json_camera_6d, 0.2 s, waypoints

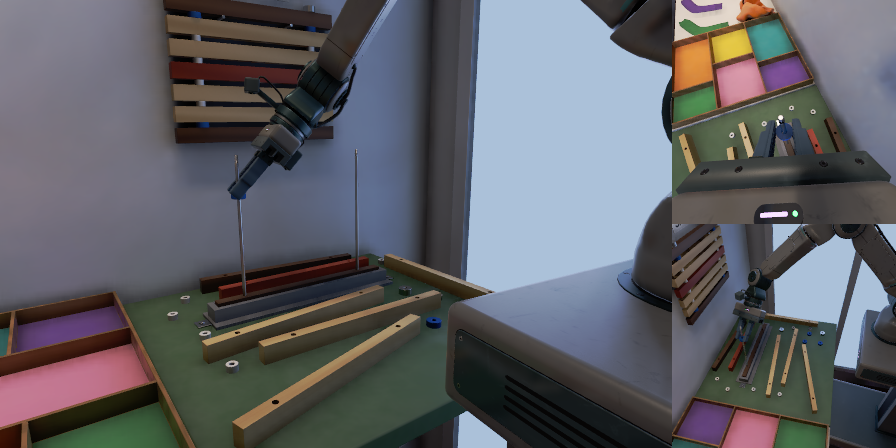R -161 -56 726, -63 78 -5, -32 -20 93, 23. Base. Camera 315, -1 -98 -21
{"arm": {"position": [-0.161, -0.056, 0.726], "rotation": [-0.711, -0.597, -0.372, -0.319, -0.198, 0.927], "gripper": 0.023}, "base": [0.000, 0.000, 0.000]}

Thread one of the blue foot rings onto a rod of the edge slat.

{"arm": {"position": [-0.160, -0.007, 0.736], "rotation": [-0.711, -0.597, -0.372, -0.318, -0.199, 0.927], "gripper": 0.019}, "base": [0.000, 0.000, 0.000]}
